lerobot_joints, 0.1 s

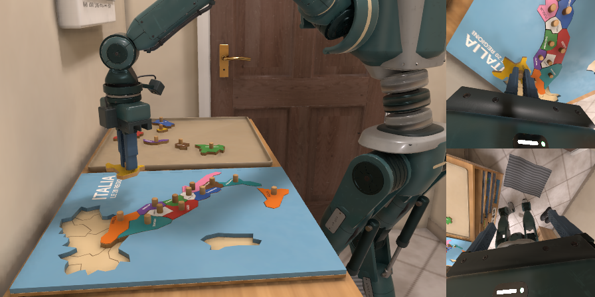R joints 96 34 -61 118 -69 115 -90, 331 -120 331, 0 0 -100, 0 -100 0, 110. L joints 35 118 -89 75 -45 53 36, 98 729 100, 1 -1 -100, -100 -9 -1, 10. Torso joints 444. Base. Camera -607 1014 375, 77 -55 -32, -59 -81 0
{"right_j1.pos": 95.6, "right_j2.pos": 34.2, "right_j3.pos": -61.1, "right_j4.pos": 118.5, "right_j5.pos": -69.0, "right_j6.pos": 115.2, "right_j7.pos": -89.7, "right_grip.pos": 100, "left_j1.pos": 34.8, "left_j2.pos": 118.4, "left_j3.pos": -89.5, "left_j4.pos": 75.5, "left_j5.pos": -45.1, "left_j6.pos": 53.3, "left_j7.pos": 36.3, "left_grip.pos": 10, "t1.pos": 444.1, "forward.pos": 0.0, "left.pos": 0.0, "turn_left.pos": 0.0}

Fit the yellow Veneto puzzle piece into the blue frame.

{"right_j1.pos": 95.7, "right_j2.pos": 34.1, "right_j3.pos": -61.2, "right_j4.pos": 118.5, "right_j5.pos": -69.0, "right_j6.pos": 115.2, "right_j7.pos": -89.7, "right_grip.pos": 100, "left_j1.pos": 35.1, "left_j2.pos": 114.9, "left_j3.pos": -91.8, "left_j4.pos": 66.9, "left_j5.pos": -41.7, "left_j6.pos": 55.6, "left_j7.pos": 38.1, "left_grip.pos": 0, "t1.pos": 444.0, "forward.pos": -0.1, "left.pos": 0.0, "turn_left.pos": 0.0}
